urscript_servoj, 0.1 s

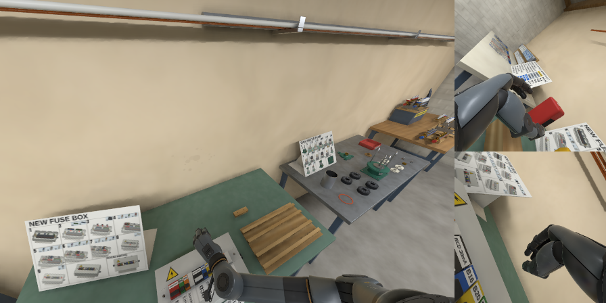R joints 13 32 -70 87 -77 -47 90, 487 -3 980, 75 -7 -66, 57 58 59, 10, tips 17 33 124, 25 60 124, 6 60 125, -13 40 67. L joints -34 67 -50 85 -63 -90 -103, 219 557 1017, 97 23 0, 23 -97 0, 72, tips 17 -3 123, 28 -91 124, 6 -91 124, -17 -91 121. Torso joints 891. Base. Head -14 34. Camera 136 -22 1664, 80 -20 -56, -25 -97 0
servoj([0.2240, 0.5582, -1.2244, 1.5202, -1.3525, -0.8158, 1.5695]) # right
rq_move(227) # right
set_thumb([0.017, 0.033, 0.124]) # right
set_index([0.025, 0.060, 0.124]) # right
set_middle([0.006, 0.060, 0.125]) # right
set_ring([-0.013, 0.040, 0.067]) # right
servoj([-0.5877, 1.1672, -0.8785, 1.4823, -1.0978, -1.5739, -1.7982]) # left
rq_move(65) # left
set_thumb([0.017, -0.003, 0.123]) # left
set_index([0.028, -0.091, 0.124]) # left
set_middle([0.006, -0.091, 0.124]) # left
set_ring([-0.017, -0.091, 0.121]) # left
set_torso([0.891])
set_base([0.000, 0.000, 0.0000])
set_head([-0.2505, 0.5991])

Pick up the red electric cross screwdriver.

set_index([0.024, 0.061, 0.124]) # right
set_ring([-0.013, 0.040, 0.066]) # right
servoj([-0.5638, 1.1679, -0.8711, 1.4793, -1.0856, -1.5504, -1.8170]) # left
set_thumb([0.017, -0.002, 0.123]) # left
set_index([0.027, -0.090, 0.124]) # left
set_middle([0.006, -0.091, 0.125]) # left
set_base([0.000, 0.000, 0.0001])
set_head([-0.2507, 0.5981])
